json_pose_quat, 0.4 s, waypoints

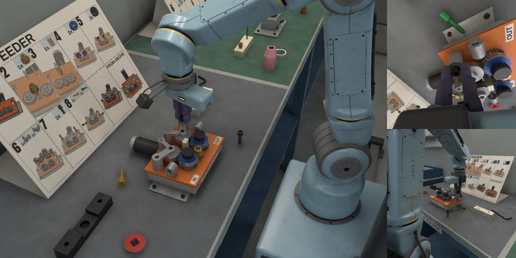R 412 112 87, 0 0 -100, -97 23 0, 12. Camera 63 773 698, 33 -68 -66, -91 -41 -3
{"arm": {"position": [0.412, 0.112, 0.087], "rotation": [0.000, 0.622, -0.783, 0.000], "gripper": 0.012}}

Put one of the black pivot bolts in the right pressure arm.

{"arm": {"position": [0.409, 0.108, 0.085], "rotation": [0.001, 0.266, -0.964, 0.000], "gripper": 0.000}}
